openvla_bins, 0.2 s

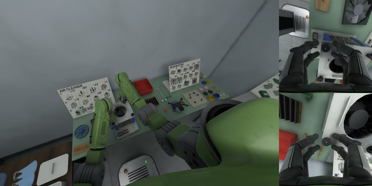R -120 57 864, 0 62 78, -74 52 -41, 35, tips 18 -25 146, 18 26 147, -18 25 146, -18 -24 146. L -199 224 732, 0 61 79, -53 -67 52, 34, tips 19 25 146, 18 -25 146, -18 -25 146, -18 25 147. Base. Head -21 52. Camera 888, 0 -62 -79

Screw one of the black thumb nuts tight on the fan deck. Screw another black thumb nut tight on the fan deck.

126 128 128 129 75 63 70 128 128 128 128 128 128 128 128 128 128 128 128 131 124 131 132 93 77 69 128 128 128 128 128 128 128 128 128 128 128 128 128 128 128 128 128
